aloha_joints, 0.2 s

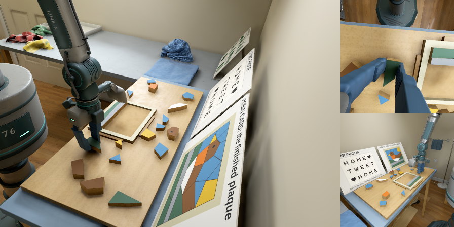R joints -19 35 129 3 15 14, 418 136 40, 1 2 -100, -3 100 2, 27. Torso joints 255. Camera 887 -199 554, -41 71 -58, 83 55 9
[-0.329, 0.615, 2.255, 0.054, 0.258, 0.244, 0.31, 0.255]

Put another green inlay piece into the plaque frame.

[-0.329, 0.560, 2.266, 0.049, 0.294, 0.259, 0.28, 0.255]
